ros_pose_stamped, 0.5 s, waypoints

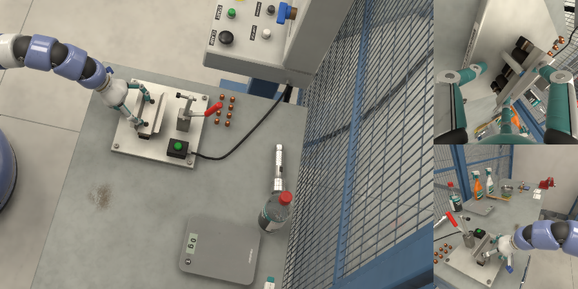R 831 70 63, 63 -1 -77, 77 -1 63, 77, tips 0 -45 146, 41 24 147, -40 24 146. Camera 1050 -750 1769, 2 41 -91, 98 19 11
pose: {position: {x: 0.8311, y: 0.0700, z: 0.0627}, orientation: {x: 0.669, y: 0.663, z: 0.235, w: 0.240}}
gripper: {position: 0.0768}
thumb: {thumb_x: 0.0000, thumb_y: -0.0446, thumb_z: 0.1462}
index: {index_x: 0.0409, index_y: 0.0240, index_z: 0.1465}
middle: {middle_x: -0.0403, middle_y: 0.0244, middle_z: 0.1463}

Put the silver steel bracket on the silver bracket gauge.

pose: {position: {x: 0.8299, y: 0.0695, z: 0.0831}, orientation: {x: 0.669, y: 0.663, z: 0.235, w: 0.240}}
gripper: {position: 0.0705}
index: {index_x: 0.0375, index_y: 0.0219, index_z: 0.1465}
middle: {middle_x: -0.0363, middle_y: 0.0200, middle_z: 0.1464}
